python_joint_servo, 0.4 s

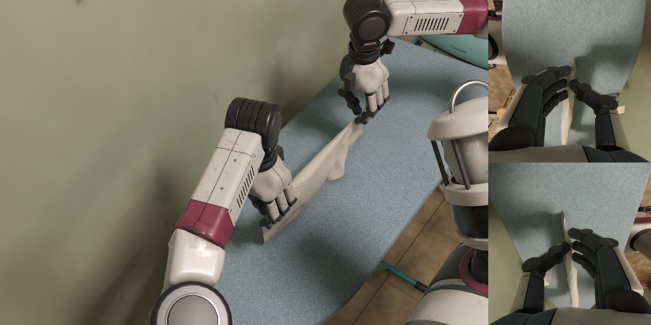R joints 152 51 76 100 -66 -100 -132, 590 -278 1003, -2 -1 -100, -100 0 2, 1, tips 0 -8 143, 23 7 145, 0 11 147, -23 8 145. L joints 144 20 87 91 -64 -96 -109, 588 42 1002, -2 0 -100, 100 0 -2, 1, tips 0 8 143, 23 -6 146, 0 -10 147, -23 -6 145. Torso joints 70. Camera 191 434 1796, 49 -43 -76, -75 -65 -11
right.servo_j([2.647, 0.894, 1.327, 1.753, -1.155, -1.749, -2.297])
right.gripper.move(0.001)
right.move_thumb(0.000, -0.008, 0.143)
right.move_index(0.023, 0.007, 0.145)
right.move_middle(0.000, 0.011, 0.147)
right.move_ring(-0.023, 0.008, 0.145)
left.servo_j([2.511, 0.351, 1.511, 1.585, -1.115, -1.671, -1.896])
left.gripper.move(0.001)
left.move_thumb(0.000, 0.008, 0.143)
left.move_index(0.023, -0.006, 0.146)
left.move_middle(0.000, -0.010, 0.147)
left.move_ring(-0.023, -0.006, 0.145)
torso.move(0.070)

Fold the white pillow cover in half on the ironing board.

right.servo_j([2.675, 1.054, 1.301, 2.060, -1.182, -1.675, -2.161])
right.gripper.move(0.000)
right.move_thumb(0.000, -0.003, 0.141)
right.move_index(0.023, 0.006, 0.144)
right.move_middle(0.000, 0.006, 0.145)
right.move_ring(-0.023, 0.007, 0.145)
left.servo_j([2.521, 0.421, 1.491, 1.884, -1.134, -1.550, -1.698])
left.gripper.move(0.000)
left.move_thumb(0.000, 0.003, 0.141)
left.move_index(0.023, -0.005, 0.145)
left.move_middle(0.000, -0.004, 0.145)
left.move_ring(-0.023, -0.005, 0.145)
